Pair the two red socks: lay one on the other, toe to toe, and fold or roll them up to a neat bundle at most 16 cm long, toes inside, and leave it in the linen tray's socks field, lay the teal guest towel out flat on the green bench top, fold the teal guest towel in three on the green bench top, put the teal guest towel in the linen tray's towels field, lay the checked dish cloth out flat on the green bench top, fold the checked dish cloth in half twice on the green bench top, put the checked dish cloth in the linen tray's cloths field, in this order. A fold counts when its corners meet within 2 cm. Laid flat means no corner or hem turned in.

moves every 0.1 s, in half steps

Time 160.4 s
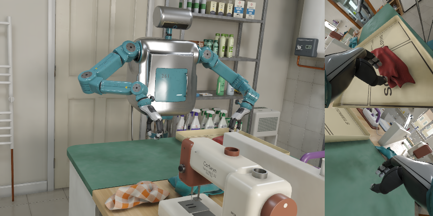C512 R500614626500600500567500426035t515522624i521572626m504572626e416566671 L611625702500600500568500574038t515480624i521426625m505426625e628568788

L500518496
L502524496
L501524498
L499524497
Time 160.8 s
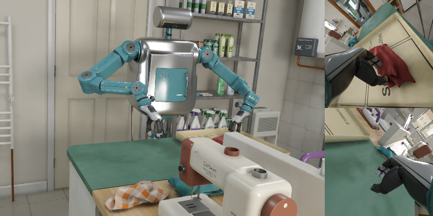C512 R500614626500600500567500426035t515521624i521572626m504572626e416566671 L611629701500600500568500573038t515480624i521426625m505426625e627570787

L499522497
hold
L500504500
hold
hold
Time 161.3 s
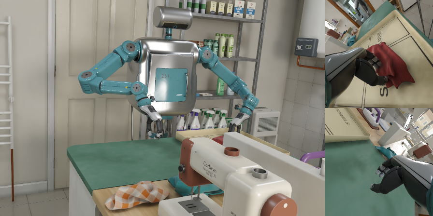C512 R500614626500600500567500426035t515521624i521572626m504572626e416566671 L611632701500600500568500574038t515480624i521427625m505426625e626571786

L500502500
L500504500
L500506500
L500506500i500500501
L500506500
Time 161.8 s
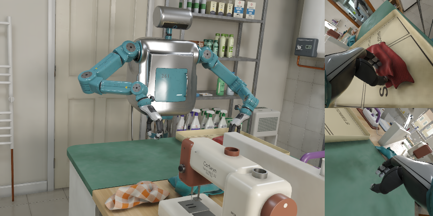C512 R500614626500600500567500426035t515521624i521572626m504572626e416566671 L611633701500600500568500574038t515480624i521427625m505427625e626572786

Lm499500500
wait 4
L502506501t500495500i500506500m500505500
hold
Lt500495500i500507500m500505500
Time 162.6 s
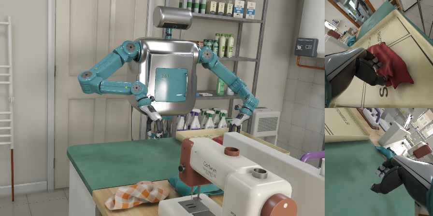C512 R500614626500600500567500426035t515522624i521572626m504572626e416566671 L611633701500600499568501574032t515477625i521431626m504430625e626572786

L501508503t500495500i500507499m500505500
L501506503t500495500i500508499m500505500
Lt500495500m500505500
Lt500495500i500506500m500505500
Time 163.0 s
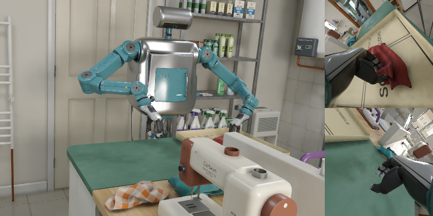C512 R500614626500600500567500426035t515521624i521572626m504572626e416566671 L611633700500600499568501574022t515473625i521437626m504436625e626572786

Lt500494500i500505500m500505500
L501508503t500494500i500506500m500505500
Lt500493500i500507500m500506500
L501506503t500493499i500502499m500506499
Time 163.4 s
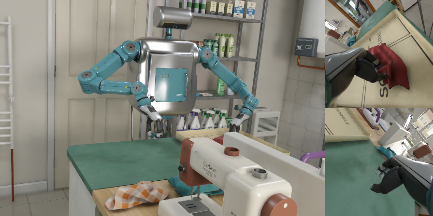C512 R500614626500600500567500426035t515521624i521572626m504572626e416566671 L611633700500600499568501574014t515469625i521440627m504441626e626572786

Lt500492499m500506500
Lt500496499m501506500
Lm501506499
Lm500508499
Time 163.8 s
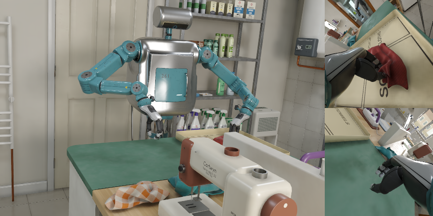C512 R500614626500600500567500426035t515522624i521572626m504572626e416566671 L611633700500600499568500574010t515467625i521440626m504445627e626572786

Li500501500m500508499
Lt500496499m500503499
Lt502482495i499509497m501506496
Lt503471489i499516494m501510494
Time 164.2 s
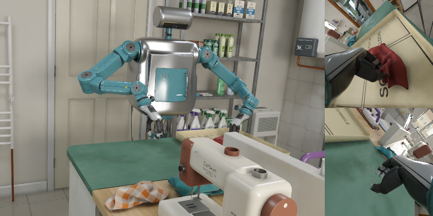C512 R500614626500600500567500426035t515521624i521572626m504572626e416566671 L611633700500600499568500574007t515466625i521441625m504448627e626572786

Lt504465484i499521491m501513492
L501506503
hold
Lt502467484i494517492
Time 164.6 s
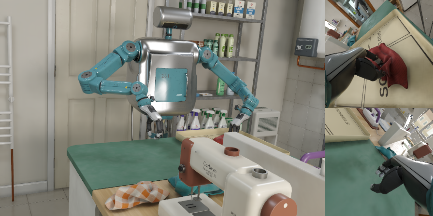C512 R500614626500600500567500426035t515522624i521572626m504572626e416566671 L611633701500600500568500574000t516460624i528446624m503452624e626572786

Li492515493m502509495
hold
Li492516493
Li495518492
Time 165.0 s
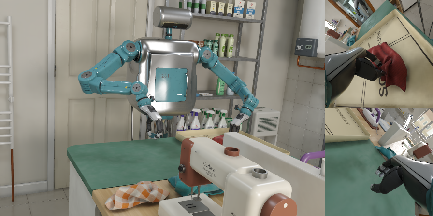C512 R500614626500600500567500426035t515521624i521572626m504572626e416566671 L611633701500600500568500574000t515460623i523444625m503452624e626572786

Lm502510495
Li497520491
hold
hold
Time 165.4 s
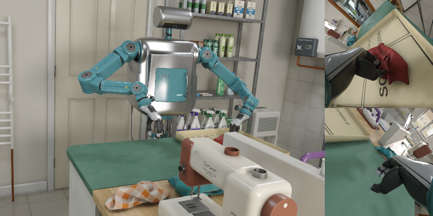C512 R500614626500600500567500426035t515522624i521572626m504572626e416566671 L611633701500600500568500574000t520460624i524444625m507452624e626572786

Li496519491
hold
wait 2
L500502500
L500500500
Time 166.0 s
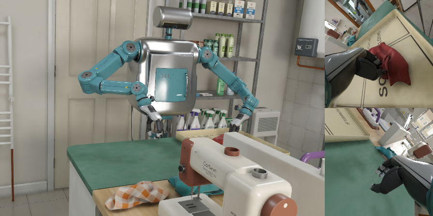C512 R500614626500600500567500426035t515521624i521572626m504572626e416566671 L611633701500600500568500574000t520460624i524444625m507453624e626572786

L500498500
L500496500
L501494498
L501490498
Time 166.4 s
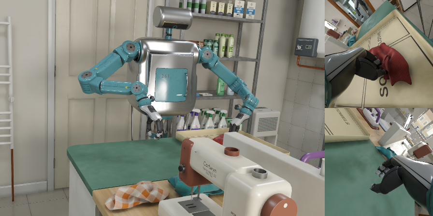C512 R500614626500600500567500426035t515522624i521572626m504572626e416566671 L611632701500600500568500573000t520460624i524444625m507453624e626572786

L499484497
L495478496
L491472491
L487468489
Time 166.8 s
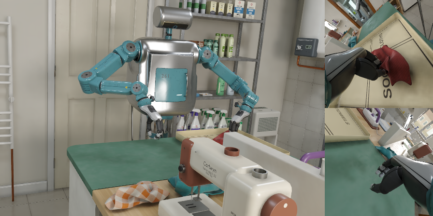C512 R500614626500600500567500426035t515522624i521572626m504572626e416566671 L610628700500600500568500573000t520460624i524444625m507453624e627570786

L487470489
L487474489500502500500
L486476488500504500500
L486476488500506500500
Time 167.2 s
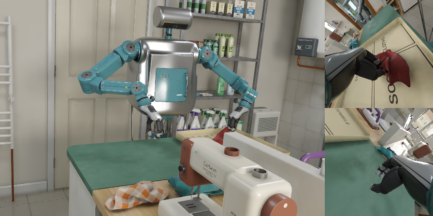C512 R500614626500600500567500426035t515522624i521572626m504572626e416566671 L607622697500600500569500573000t520460624i524444625m507453624e628570783

L486478488
L484480488502504501500
L490488493
L496496498
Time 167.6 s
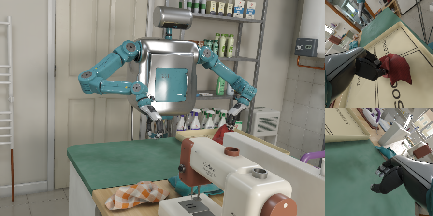C512 R500614626500600500567500426035t515522624i521572626m504572626e416566671 L604618695500600501571499570000t520460624i524444625m507453624e628570780

hold
hold
hold
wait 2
L494488490498502499500
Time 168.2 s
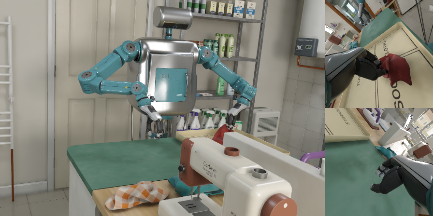C512 R500614626500600500567500426035t515522624i521572626m504572626e416566671 L604618695500600501571499570000t520460624i524444625m507453624e628570780

L487474480
L480472477500504500500
L476476477499504502500
L474478476499504502500
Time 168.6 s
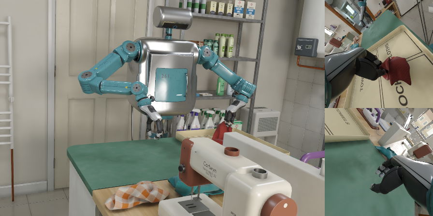C512 R500615626500600500567500426035t515522624i521572626m504572626e416566671 L600612691500600500573500569000t520460624i524444625m507453624e628571775

L474478476
L473482478500504500500
L469484478498508499500
L469486478500508500500
